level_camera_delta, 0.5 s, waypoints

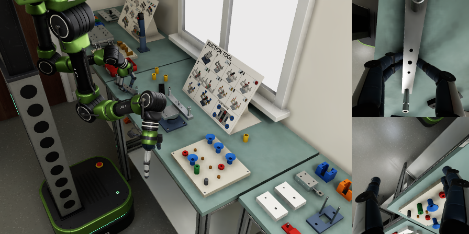R -97 886 832, 0 100 0, 19 0 98, 126, tips 0 -75 146, 12 74 147, -12 74 147. L -267 954 1426, 0 100 -1, 71 1 70, 22, tips 0 19 144, 12 -20 146, -12 -20 146. Base. Camera 970, 0 63 78, 100 1 0

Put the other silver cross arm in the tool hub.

R500500500499500500500 L510440485500500500485t500482492i500515494m500515495 B500500500
